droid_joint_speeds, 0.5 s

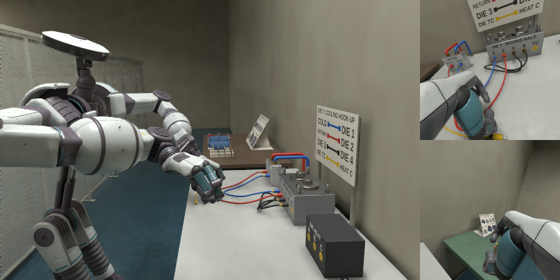R joints 145 87 -143 137 18 -95 125, 555 -519 312, 51 -24 -83, 31 -84 44, 9, tips 24 38 134, 26 79 136, 9 54 93. L joints 106 66 -123 131 29 -60 113, 551 250 86, 4 -23 -97, -93 -36 4, 8, tips 24 -38 133, 26 -79 135, 9 -54 92. Torso joints 540. Base. Camera 543 -1280 619, 0 98 -19, 100 -1 -3

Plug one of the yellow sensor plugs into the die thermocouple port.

[0.00, 0.00, 0.00, 0.00, 0.00, 0.00, 0.00, 0.93, 0.000, 0.000, 0.000, 0.000, 0.000, 0.000, 0.000, 0.000, 0.000, -0.13, 0.06, -0.01, -0.11, 0.23, 0.40, -0.87, 0.93, 0.000, 0.000, 0.000, 0.000, 0.000, 0.000, 0.000, 0.000, 0.000, 0.000, 0.000, 0.000, 0.000]
